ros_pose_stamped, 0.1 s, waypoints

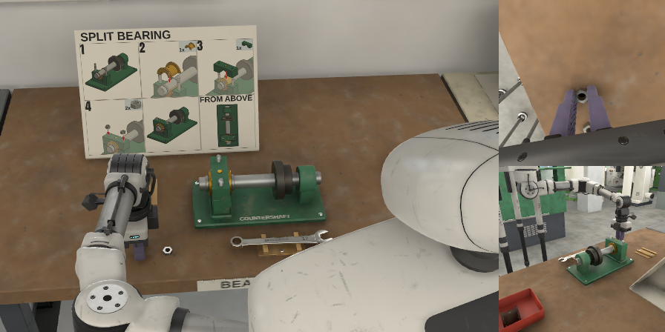R 758 205 893, 0 0 -100, 97 -26 0, 16. Camera -80 343 1908, 67 -30 -68, -39 -92 3
pose: {position: {x: 0.7583, y: 0.2049, z: 0.8935}, orientation: {x: -0.794, y: -0.608, z: 0.001, w: 0.001}}
gripper: {position: 0.0161}

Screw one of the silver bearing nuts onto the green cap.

pose: {position: {x: 0.7574, y: 0.2049, z: 0.9015}, orientation: {x: -0.795, y: -0.607, z: -0.001, w: 0.000}}
gripper: {position: 0.0000}
